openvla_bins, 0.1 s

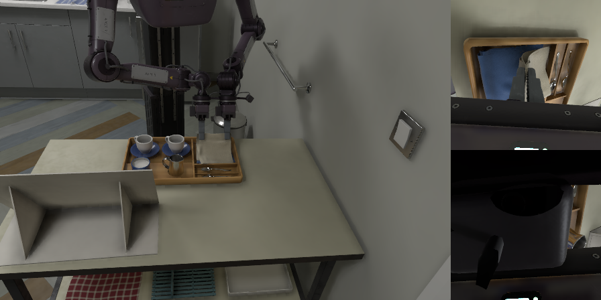R -90 -51 1227, -2 98 17, 13 17 -98, 3. L 6 -54 1240, -2 98 18, 13 18 -98, 3. Base. Camera 758, 7 -81 -58

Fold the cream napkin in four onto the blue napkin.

128 128 132 126 128 127 8 127 129 132 127 128 127 8 128 128 128
